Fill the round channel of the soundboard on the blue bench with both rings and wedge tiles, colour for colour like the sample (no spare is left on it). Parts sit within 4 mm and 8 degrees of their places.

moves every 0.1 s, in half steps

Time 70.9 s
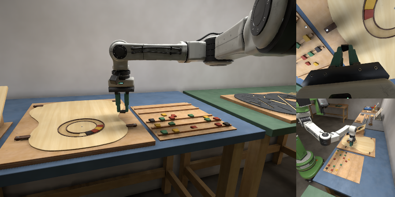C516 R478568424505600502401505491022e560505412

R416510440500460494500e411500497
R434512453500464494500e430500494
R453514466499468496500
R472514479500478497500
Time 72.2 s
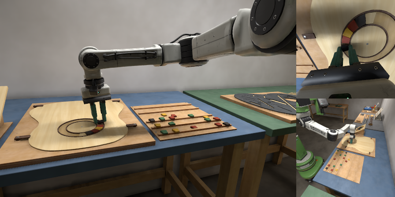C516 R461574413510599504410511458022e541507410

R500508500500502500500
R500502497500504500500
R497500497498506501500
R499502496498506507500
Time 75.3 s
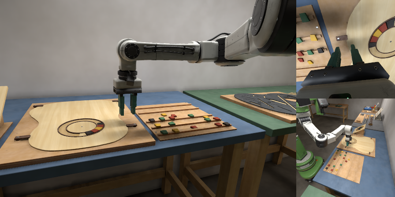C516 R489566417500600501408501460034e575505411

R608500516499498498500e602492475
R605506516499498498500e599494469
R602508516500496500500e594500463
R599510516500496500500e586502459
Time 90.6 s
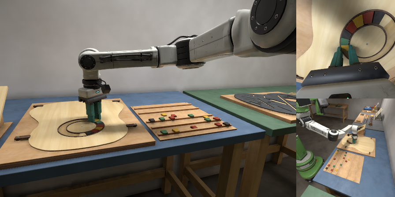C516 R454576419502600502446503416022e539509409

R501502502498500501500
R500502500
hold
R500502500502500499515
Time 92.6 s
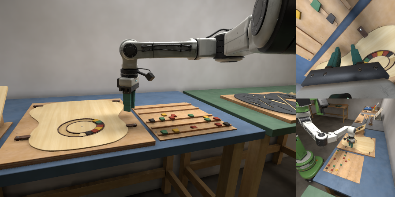C516 R490566429500600501477501403034e571502412

R626498532500474500500e613490475
R623496535500474500500e602486472
R623498537499474498500
R623504537499474498500
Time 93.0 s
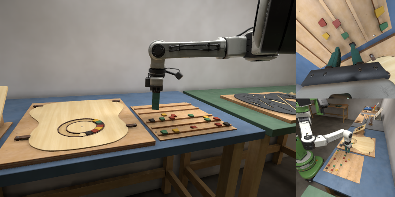C516 R517566437500600500497500400034e594500406

R625506536499474498500
R621508534500474500500e576494457
R611510529500474500500e567488459
R597514525500474500500
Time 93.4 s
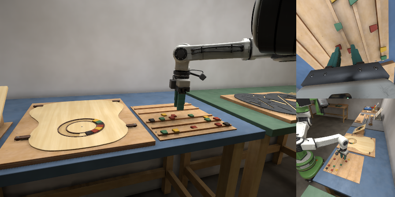C516 R542568444500600500516500401034e611499396

R578516521500474500500
R558514516500476500500
R537514510499480498500
R521514506500486500500
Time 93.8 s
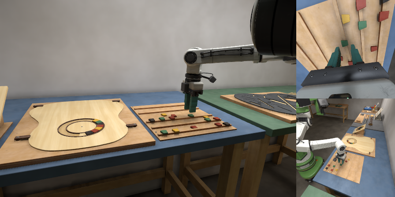C516 R553572447500600500532500405034e617500392

R510510502502494499500
hold
R500500500
R500500500500500500500
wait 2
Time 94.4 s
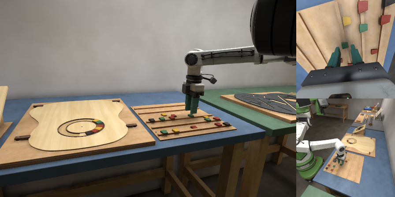C516 R554573447500600500534500406034e618501391

R500512500
R498526501
R497524500500498500500
R497514500
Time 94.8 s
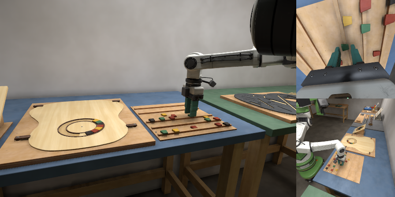C516 R553577447500600500534500406034e617503391

hold
hold
R500500500500500500479
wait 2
R502498499
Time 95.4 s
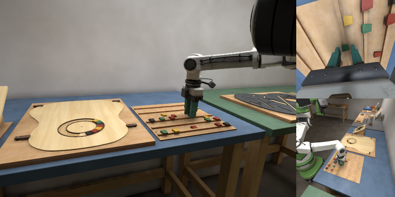C516 R553577447500600500534500406034e617504391

hold
hold
hold
hold
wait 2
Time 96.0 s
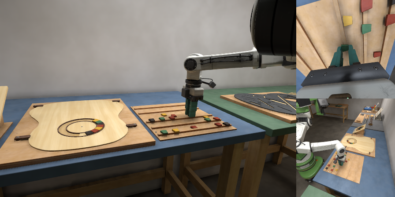C516 R553577447500600500534500406022e617503391

R497490500e500490500
R493480498500502500500e498480504
R475474495500506500500
R453476490503510500500
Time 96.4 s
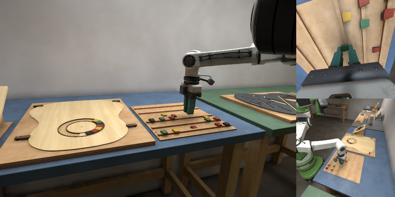C516 R550573447500600500531500405022e616501392

R427474485503512500500
R411478478502514499500
R398484476502514499500
R393490473503514500500e434500540
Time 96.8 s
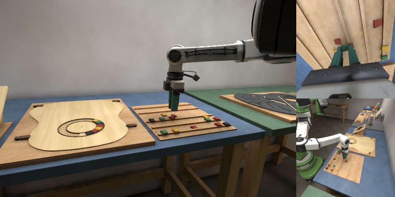C516 R530569442501600502522502402022e607501399

R392494474503514500500e430500538
R391494477503512500500e420500539
R389494474503512500500
R388494469504514502500
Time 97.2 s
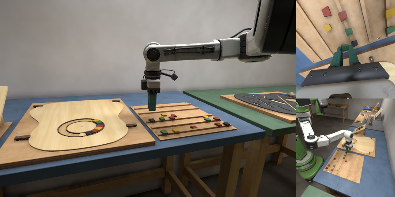C516 R506568436501600504512504401022e590501407

R389496468503514503500
R392498468501514502500e406506522
R390500469503512500500e401498519
R389500471503512500500
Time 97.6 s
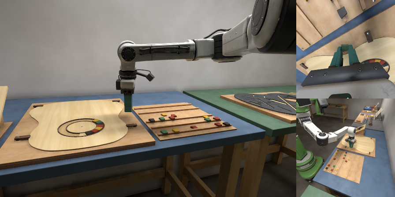C516 R483568429502600506502506400022e569502412

R389504474504514502500
R390506475504514502500
R398508476503512500500e400504493
R410508477503512500500e407498489
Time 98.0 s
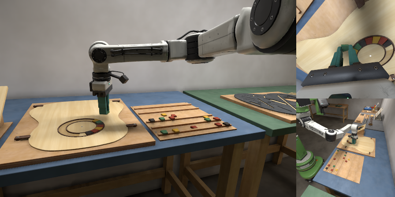C516 R462569425502600507493508401022e547504412

R425508482504514502500
R443512488504514502500
R462514493503512503500
R478512495501510502500
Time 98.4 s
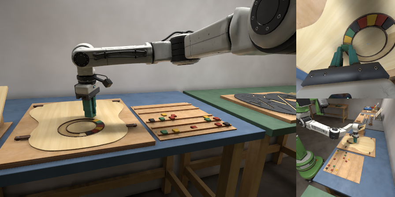C516 R449572422502600510482510402022e534506409

R489508496501506502500
hold
hold
hold
hold
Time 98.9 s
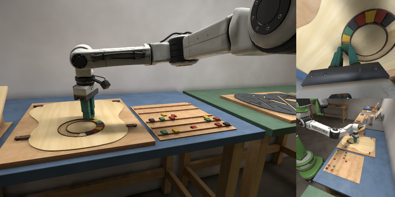C516 R448573421502599510481510402022e532506408

R502506499
R504512499
R503512500500502500500
R500506500
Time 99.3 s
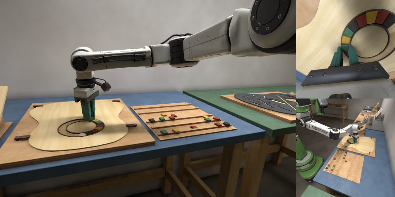C516 R449575421502599510480510403022e533508408

R502502496502504499500
R504500492500506500500
R502502493493506501500
R502502499487506503500
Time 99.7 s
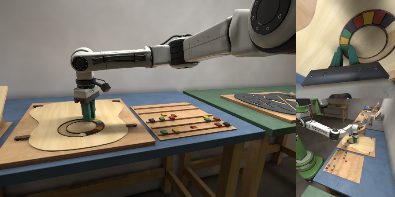C516 R449575420502600507476507403022e533508408

R501500502487504503500
R501500502490502503500
R500500500
hold
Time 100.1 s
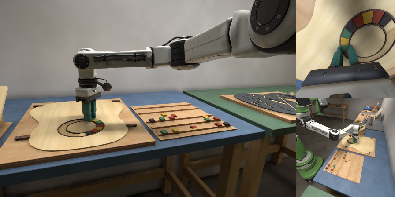C516 R449576421500600501475501403022e534510408

hold
R500500500500500500514
R500500500500500500512
hold
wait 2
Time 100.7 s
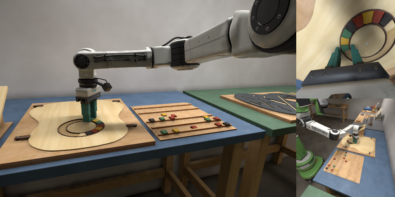C516 R449576421500600501474501403034e534510408

hold
R503496500
R503488500
R504480502500498500500
R519474504500492500500e521480509
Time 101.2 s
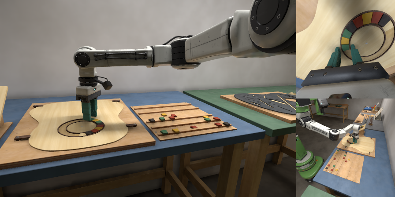C516 R449574421500600501475501403034e535509409

R542470509500484500500e546476514
R568472513500480500500e567480517
R588478517499480498500
R605484522499480498500
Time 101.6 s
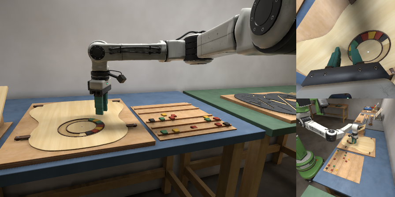C516 R463568424500600501488501401034e548505412

R612486524499480498500
R612492524499480498500e608488498
R612494524500480500500e606486492
R613498522500480500500e605492485
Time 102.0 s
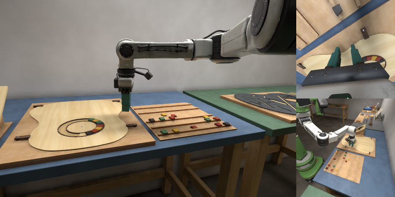C516 R484566428500600501501501400034e571503412

R615502521499482498500e601500477
R614504524499482498500e597494473
R613504525499480498500
R606508523499480498500
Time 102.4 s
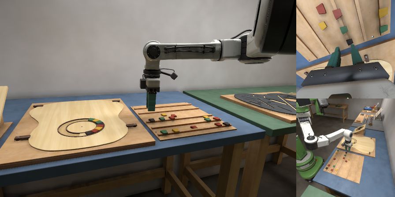C516 R511567434500600501517501402034e592502406

R595512519500480500500
R575516515500480500500
R557518509499482498500
R536516506499484498500e521500488
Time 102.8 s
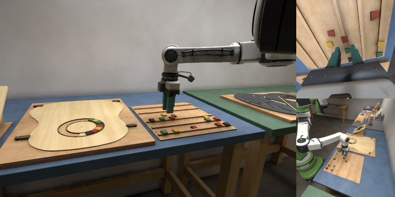C516 R528570437500600500532500405034e605503400

R521514503500488500500e512500492
R510510502e503502497
R503506500500498500500e502502499
R500502500
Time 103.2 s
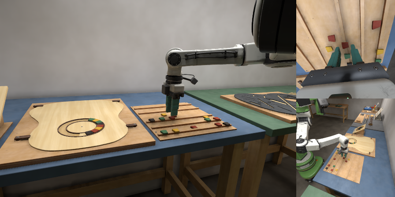C516 R531573438500600500537500407034e607503398

hold
hold
R500514500
R500526500
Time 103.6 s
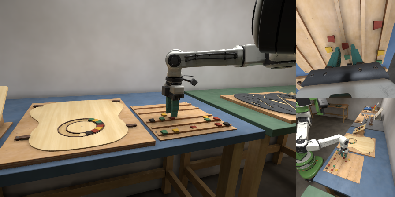C516 R531575438500600500537500407034e607504398

R499524498
R499514498
hold
hold
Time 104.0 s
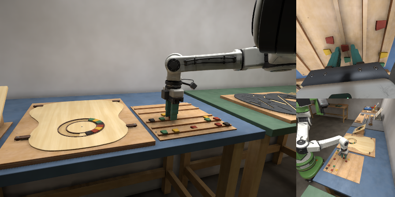C516 R531577438500600500537500407034e606507398

R500498500500500500479
hold
hold
hold
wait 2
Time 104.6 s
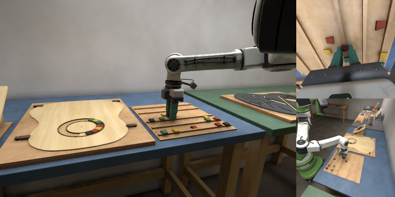C516 R531577438500600500537500407022e606506398

hold
hold
R499490498
R494480500
R478474495501504502500
